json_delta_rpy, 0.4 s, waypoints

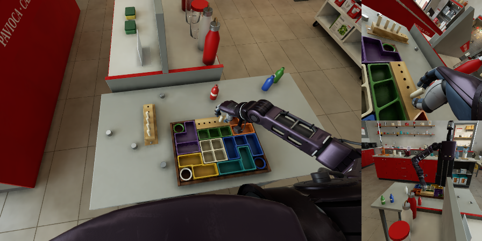R 439 -240 83, 6 2 -100, 86 51 7, 26, tips 13 21 104, 20 59 105, 5 59 105, -8 33 51, -18 33 46. Base. Camera 115 -13 700, 48 -7 -88, -15 -99 0

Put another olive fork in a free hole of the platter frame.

{"arm": {"position": {"x": 1.5, "y": 7.5, "z": 30.0}, "grip": 0.33, "thumb": {"thumb_x": 0.1, "thumb_y": -0.3, "thumb_z": 0.0}, "index": {"index_x": 0.0, "index_y": 0.3, "index_z": 0.0}, "middle": {"middle_x": 0.0, "middle_y": -0.3, "middle_z": 0.0}, "ring": {"ring_x": 0.0, "ring_y": 1.1, "ring_z": 3.4}, "little": {"little_x": -0.2, "little_y": 1.0, "little_z": 3.5}}}
